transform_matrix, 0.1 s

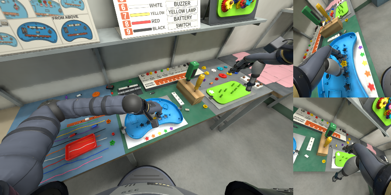R 468 -392 267, 0 0 -100, 100 0 0, 96, tips 15 -12 123, 21 106 124, 4 106 125, -13 107 122, -28 104 102. L 402 -43 51, -2 -3 -100, -65 76 -1, 18, tips 15 -29 125, 24 -62 126, 6 -62 125, -10 -42 61, -21 -40 55. Base. Head 0 49. Camera 128 0 534, 66 0 -75, 0 -100 0
right matrix: 0.000 1.000 0.000 0.468 1.000 0.000 0.000 -0.392 0.000 0.000 -1.000 0.267; gripper: 0.096; thumb: 0.015 -0.012 0.123; index: 0.021 0.106 0.124; middle: 0.004 0.106 0.125; ring: -0.013 0.107 0.122; little: -0.028 0.104 0.102
left matrix: -0.763 -0.646 -0.023 0.402 -0.645 0.763 -0.030 -0.043 0.037 -0.008 -0.999 0.051; gripper: 0.018; thumb: 0.015 -0.029 0.125; index: 0.024 -0.062 0.126; middle: 0.006 -0.062 0.125; ring: -0.010 -0.042 0.061; little: -0.021 -0.040 0.055
base: 0.000 0.000 0.000
head: 0.000 0.851

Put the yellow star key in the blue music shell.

right matrix: 0.000 1.000 0.000 0.468 1.000 0.000 0.000 -0.392 0.000 0.000 -1.000 0.266
left matrix: -0.769 -0.639 -0.024 0.402 -0.639 0.769 -0.030 -0.043 0.037 -0.008 -0.999 0.050; gripper: 0.003; thumb: 0.015 -0.036 0.123; index: 0.023 -0.058 0.125; middle: 0.006 -0.060 0.125
head: 0.002 0.848
